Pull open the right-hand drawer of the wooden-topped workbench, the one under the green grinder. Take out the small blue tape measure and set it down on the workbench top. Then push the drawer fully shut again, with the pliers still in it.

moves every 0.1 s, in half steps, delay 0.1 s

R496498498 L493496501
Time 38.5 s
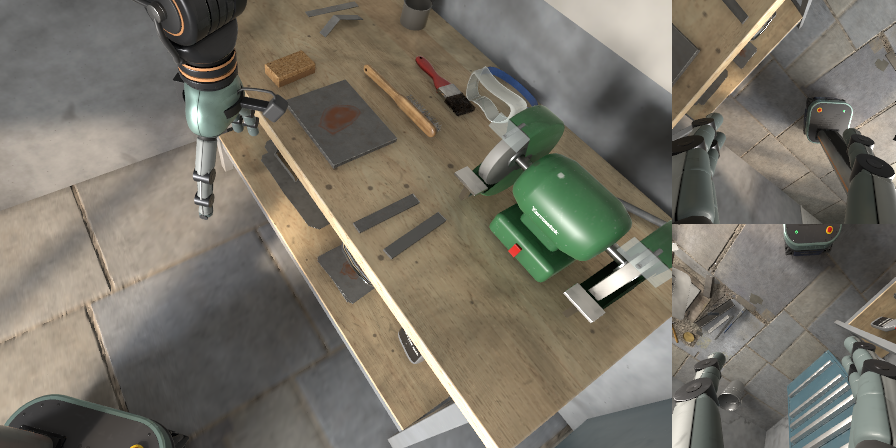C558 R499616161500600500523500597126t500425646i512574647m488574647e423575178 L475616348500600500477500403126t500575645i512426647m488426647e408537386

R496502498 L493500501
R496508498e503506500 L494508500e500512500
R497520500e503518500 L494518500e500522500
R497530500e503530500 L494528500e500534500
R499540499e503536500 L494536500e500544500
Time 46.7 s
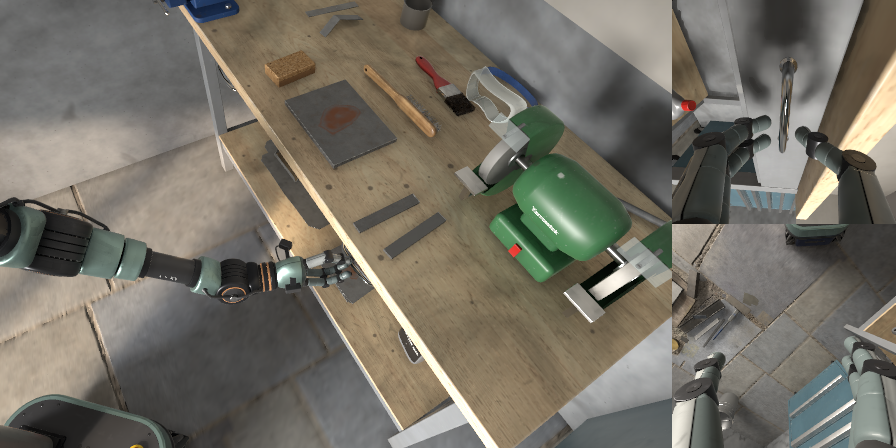C558 R499668161500600500523500597126t500425646i512574647m488574647e423627178 L526706358598503521502400502026t500521645i512478646m488478646e404658337

L518496508t500483494i500513496m500513496
L507496502t500497499i500503499m500503499
Lt500491497i500508498m500508498
L499498499t500509503i500495502m500495502
Lt500508503i500495502m500495502
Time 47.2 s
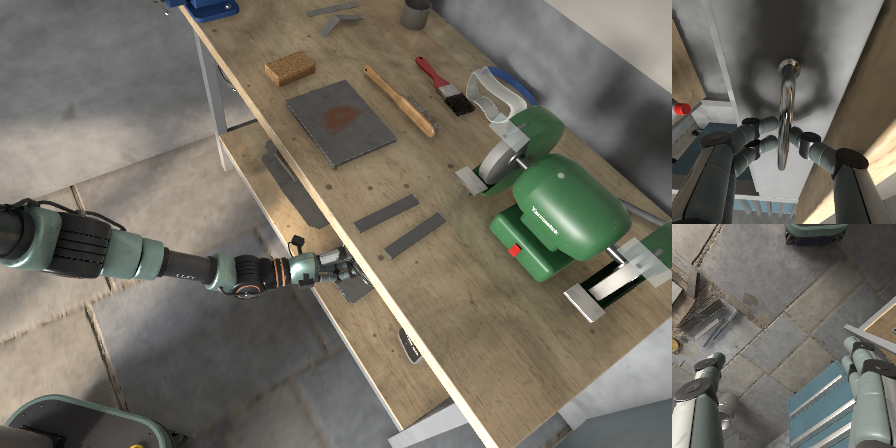C558 R499668161500600500523500597126t500425646i512574647m488574647e423627178 L531706360598503521503400502008t500512642i512486644m488486644e411656336

hold
Lt500499501i500502501m500502501
hold
Lt500496500i500504500m500504500
Lt500496500i500505500m500505500
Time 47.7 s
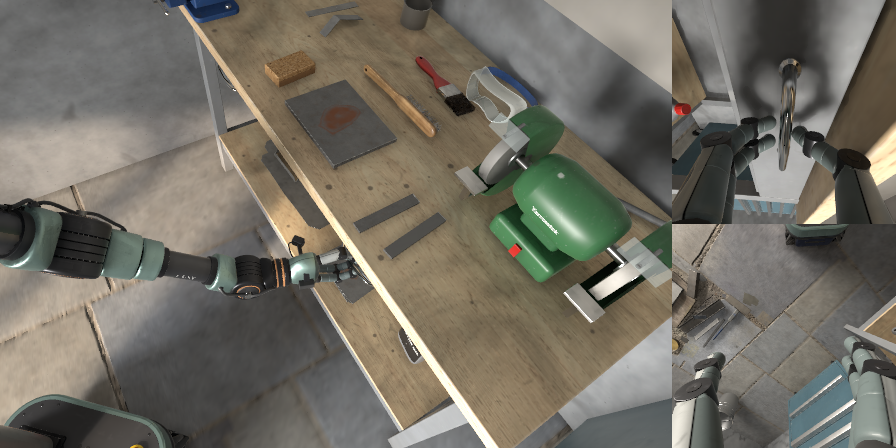C558 R499668161500600500523500597126t500425646i512574647m488574647e423627178 L531707360598503521503400502015t500517645i512484647m488484647e412656336

Lt500496500i500505500m500505500
Lt500496500i500505500m500505500
Lt500496500i500505500m500505500
Lt500496500i500505500m500505500
Lt500496500i500505500m500505500
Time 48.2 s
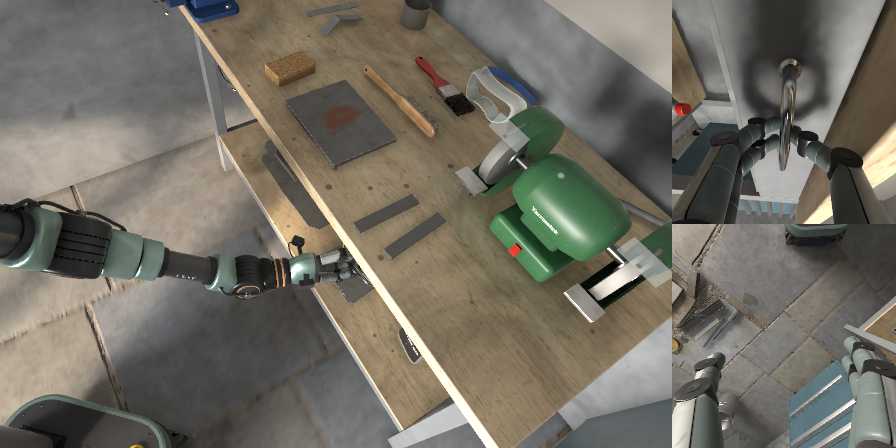C558 R499668161500600500523500597126t500425646i512574647m488574647e423627178 L531707360598503521503400502003t500511645i512491647m488491647e412656336

Lt500496500
Lt500497499i500503499m500503499
L496496498t500488494i500510495m500510495
L492496497t500478487i500518490m500518490
L486496494t500476485i500519489m500519489
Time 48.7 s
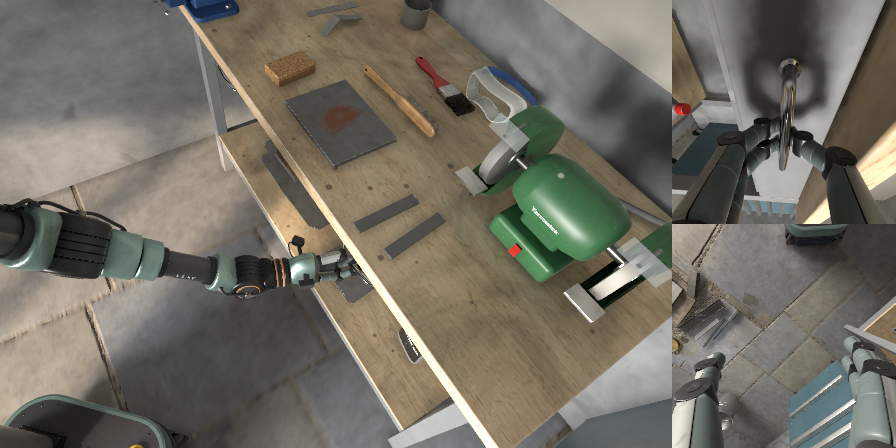C558 R499668161500600500523500597126t500425646i512574647m488574647e423627178 L531707360598503521503400502000t500506644i512497646m488497646e411656336

L479498489t500474483i500520489m500521488
L471500483i500519489
L460500477
L444500467m500522487
L433500461
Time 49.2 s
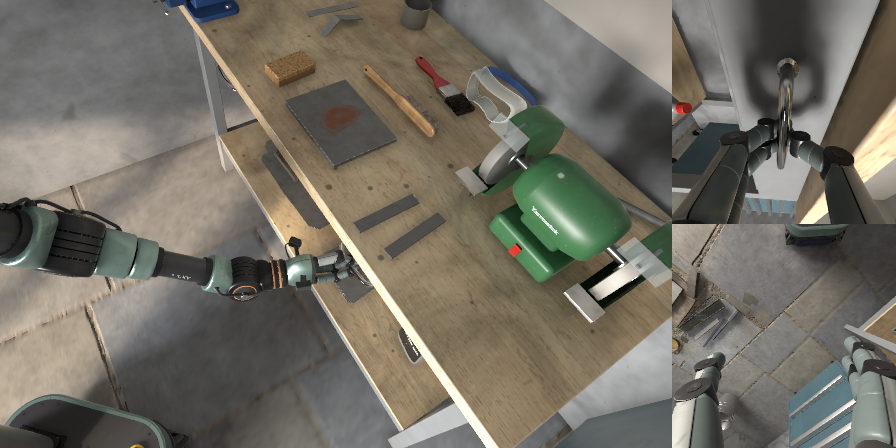C558 R500669161500600500523500597126t500425646i512574647m488574647e423628178 L529706358598503522503400502000t500503644i512500644m488497646e406658337

L425500455499502501500
L423500453496504504500
L418500450495504507500
L414500446497506505500
L411500446496506504500
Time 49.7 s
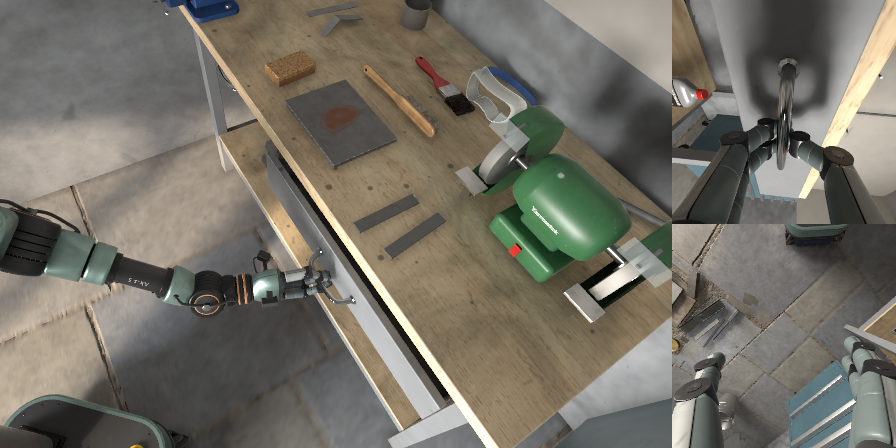C558 R499668161500600500523500597126t500425646i512574647m488574647e423627178 L514706349598506520505400504000t500502643i512500644m488498645e386660339

L411500446496506504500
L411500446494506505500
L411500446494506505500
L412500444494506505500
L412498444497506505500
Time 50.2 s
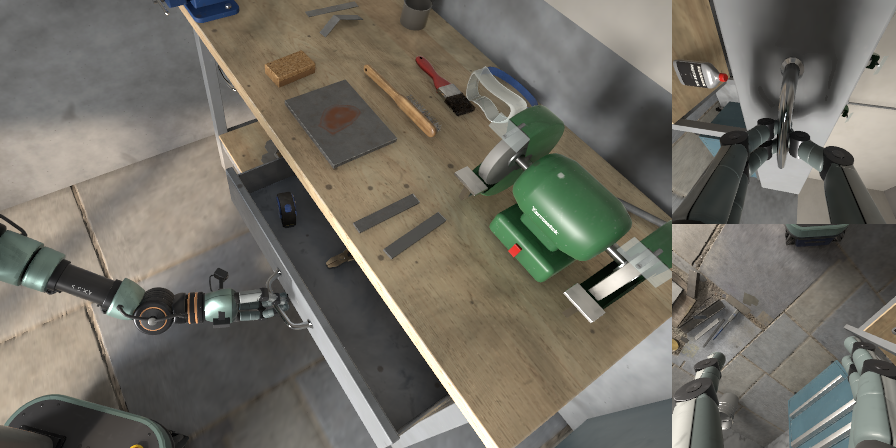C558 R499668161500600500523500597126t500425646i512574647m488574647e423627178 L490707334598512515511401507000t500502643i512500644m488499645e365659338

L412498444497506505500
L412498444496506504500
L415498447494504505500
L419498449494504505500
L426498453496506504500
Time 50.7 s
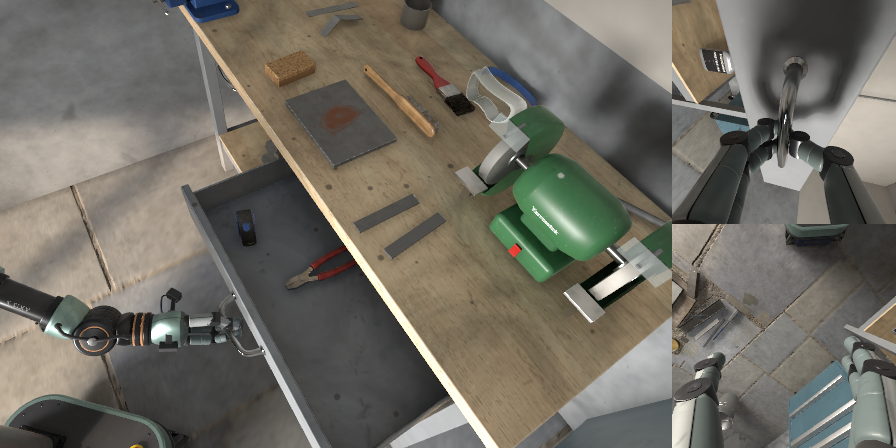C558 R499668161500600500523500597126t500425646i512574647m488574647e423627178 L469707321598518511516402510000t500502643i512500644m488499645e346654330

L436498458497506503500
L448498466497504503500
L460498474
L471498480497502500500m500520488
L481498488
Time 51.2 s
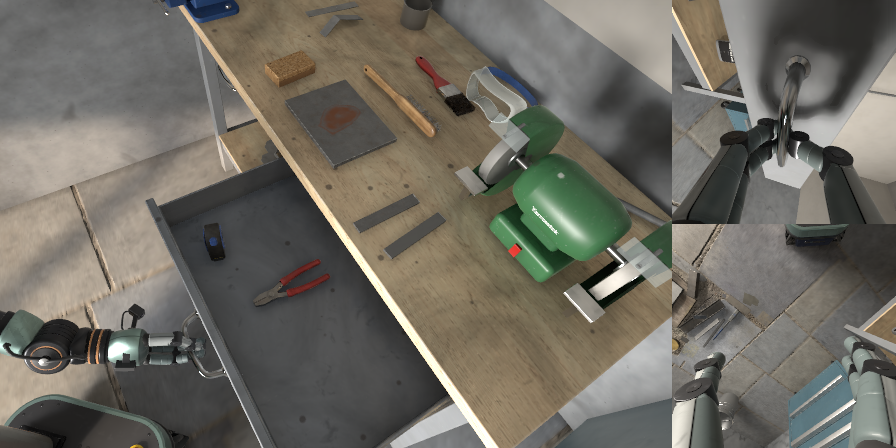C558 R499668161500600500523500597126t500425646i512574647m488574647e423627178 L454707311597521507520403512000t500501643i512500644m488499645e334648322

hold
L495496497
hold
hold
L495498497t500484490i500512493m500514492
L493496495t500497499i500501500m500503499
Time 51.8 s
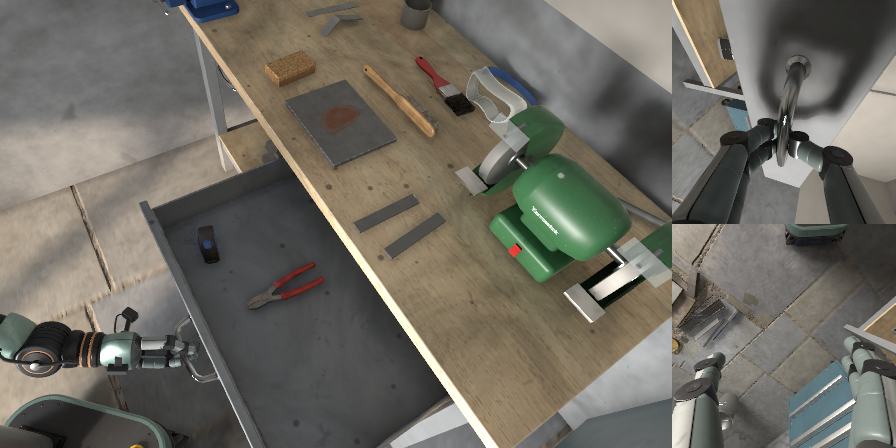C558 R499668161500600500523500597126t500425646i512574647m488574647e423627178 L452707310598521506520403513000t500501643i512500644m488499645e333647320

L488496495t500509502i500492502m500493501
L481494493t500517502i500484502m500485501
L468492491499502501500t500522502i500482501m500476500
L458490489499504501500t500527501i500474501m500468498
L464490484496510504500t500528500i500471500m500468498
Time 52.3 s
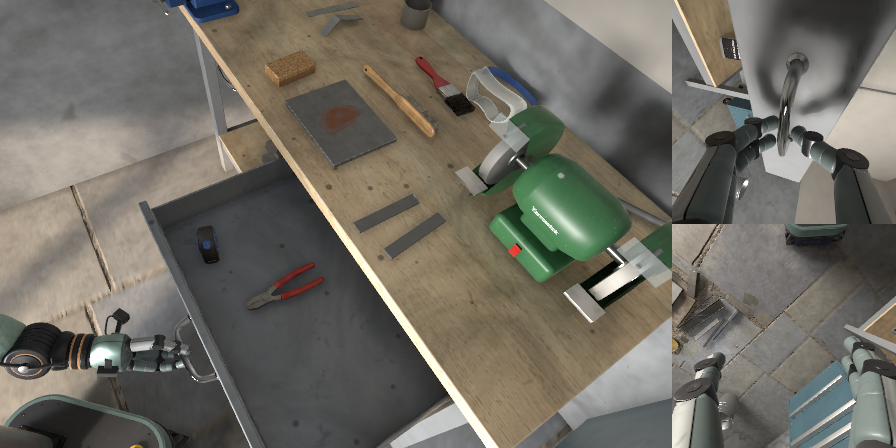C558 R499668161500600500523500597126t500425646i512574647m488574647e423627178 L448706308597522506521403513021t500520646i512484647m488480647e330645319

L478492479492516509500t500521500i500476500m500480500
L497490473489524515500m500492501
L509488471486528518500m500499501
L511488474488526519500i500497500
L508488476491522516500
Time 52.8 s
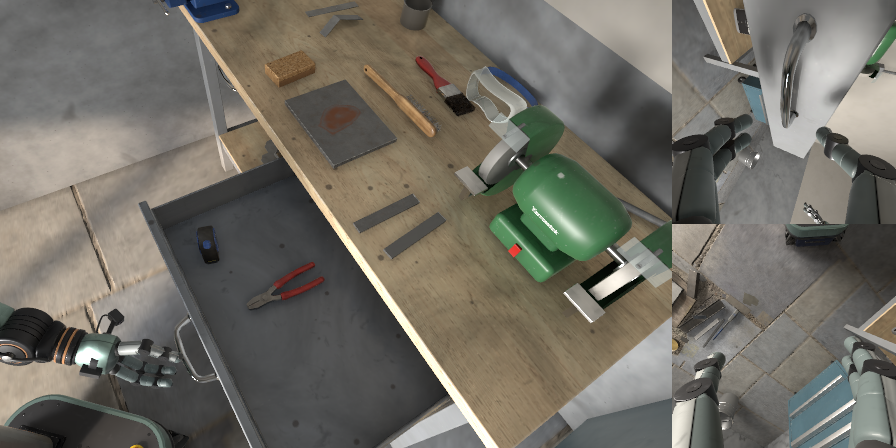C558 R499668161500600500523500597126t500425646i512574647m488574647e423627178 L445704301594532486535408517071t500545646i512457647m488456647e326640324

L508486479492520515500
L513484478492522521500
L516480475492524524500
L517474477493522528500
L518468478495522531500
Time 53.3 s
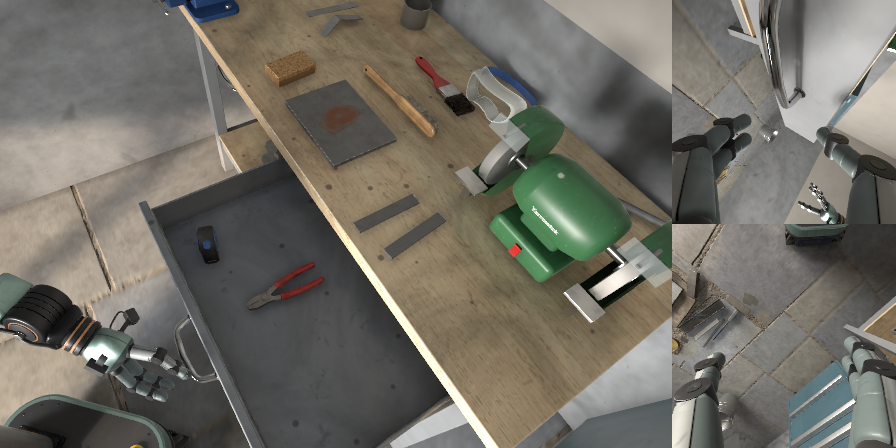C558 R499668161500600500523500597126t500425646i512574647m488574647e423627178 L448700295581547466554417515072t500545646i512456647m488456647e331640337

L519464483499518535500
L519462491504514537500
L520458501509510537500
L518458511515504538500
L513462523516498536500
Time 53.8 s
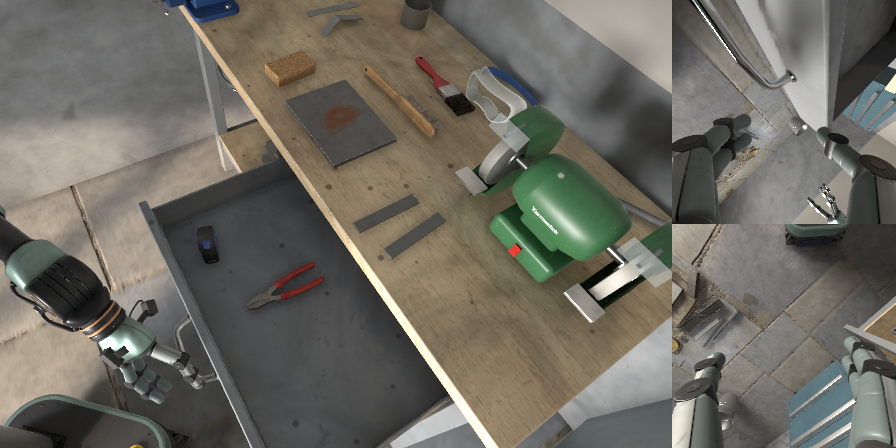C558 R499668161500600500523500597126t500425646i512574647m488574647e423627178 L453691292557571458579439504072t500545646i512456647m488456647e350642357

L512464535521494535500
L510468544524490532500
L510472553525488531500
L508476560525486528500
L508480566525484528500
